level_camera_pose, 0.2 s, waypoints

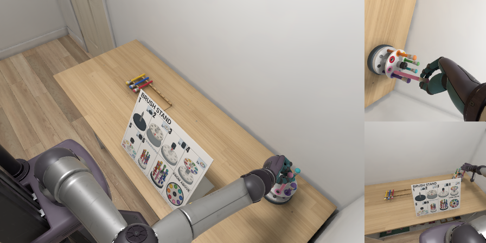R 359 799 393, 83 56 -6, 6 2 100, 11, tips 15 33 124, 23 57 126, 7 60 125, -10 43 56, -22 42 51. Base. Camera 1836, 0 79 62, 100 0 0
R590700348583556494506502600011t500500500i500500500m500500500r500500500l500500500 B500500500

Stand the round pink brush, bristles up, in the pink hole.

R589700349581558494506502600000t501512497i499494498m500494497
